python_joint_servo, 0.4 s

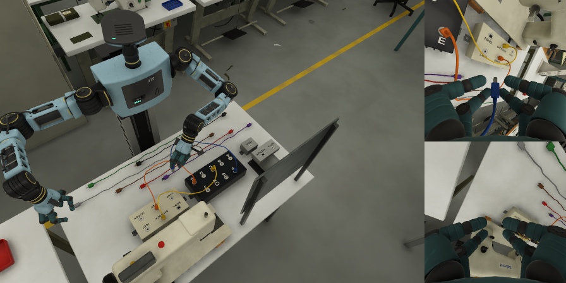R joints 94 101 -83 99 100 -89 -127, 390 -522 297, 21 15 -97, -57 82 0, 20, tips 19 -19 109, 19 18 108, -19 21 131, -19 -21 131. L joints 55 32 -65 116 -118 64 11, 438 -55 226, 23 -62 -75, 36 -66 66, 24, tips 19 20 109, 19 -20 109, -19 -13 131, -19 13 130. Torso joints 762. Base. Camera 959 -329 1306, -41 38 -83, 61 79 6
right.servo_j([1.635, 1.769, -1.441, 1.721, 1.745, -1.552, -2.212])
right.gripper.move(0.020)
right.move_thumb(0.019, -0.019, 0.109)
right.move_index(0.019, 0.018, 0.108)
right.move_middle(-0.019, 0.021, 0.131)
right.move_ring(-0.019, -0.021, 0.131)
left.servo_j([0.964, 0.565, -1.139, 2.026, -2.055, 1.123, 0.187])
left.gripper.move(0.024)
left.move_thumb(0.019, 0.020, 0.109)
left.move_index(0.019, -0.020, 0.109)
left.move_middle(-0.019, -0.013, 0.131)
left.move_ring(-0.019, 0.013, 0.130)
torso.move(0.762)
base.move(0.000, 0.000, 0.000)

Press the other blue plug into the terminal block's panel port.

right.gripper.move(0.021)
right.move_index(0.019, 0.018, 0.109)
left.servo_j([0.999, 0.417, -1.116, 1.807, -2.019, 1.208, 0.405])
left.gripper.move(0.023)
left.move_middle(-0.019, 0.002, 0.124)
left.move_ring(-0.019, -0.002, 0.124)
